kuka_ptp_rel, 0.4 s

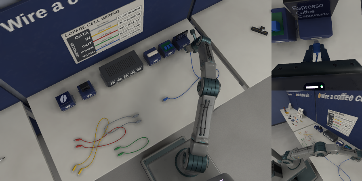R joints 39 57 4 56 16 47 -46, 693 -409 50, 43 0 -90, 0 -100 0, 20. Torso joints 432. Base. Camera 120 313 1441, 32 -17 -93, -49 -87 -1

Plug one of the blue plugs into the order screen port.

PTP_REL {A1 -0.51, A2 1.41, A3 0.06, A4 -2.47, A5 0.02, A6 0.14, A7 0.46}
GRIP(10.9)
